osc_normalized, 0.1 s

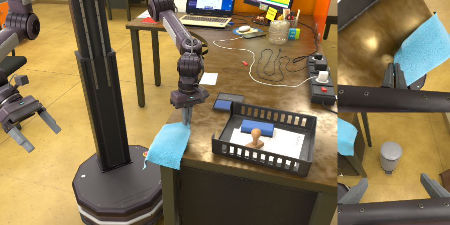R 449 -293 911, 56 41 -72, 74 -64 21, 110. L 432 169 801, 0 -6 -100, 0 -100 6, 2. Camera 1209 -262 1403, -76 36 -54, 45 89 -4

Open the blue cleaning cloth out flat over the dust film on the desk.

[0.000, 0.000, 0.000, 0.000, 0.000, 0.000, -1.00, 0.002, 0.095, -0.011, -0.023, 0.006, -0.001, 0.99]
